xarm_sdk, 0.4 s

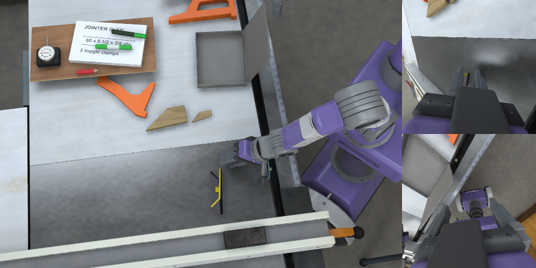R 429 12 203, 0 0 -100, 0 -100 0, 94. L 296 477 32, 54 38 -75, -62 -43 -66, 26. Camera -9 953 1588, 25 -29 -92, -79 -61 -2
right.set_servo_cartesian([429.1, 11.9, 202.7, -180.0, 0.0, 0.0])
right.set_gripper_position(850)
left.set_servo_cartesian([296.2, 476.9, 32.2, -138.8, 0.1, -54.9])
left.set_gripper_position(238)

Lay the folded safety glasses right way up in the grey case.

right.set_servo_cartesian([429.1, 12.0, 202.6, -180.0, 0.0, 0.0])
left.set_servo_cartesian([273.4, 506.0, 55.2, -138.8, 0.0, -52.1])
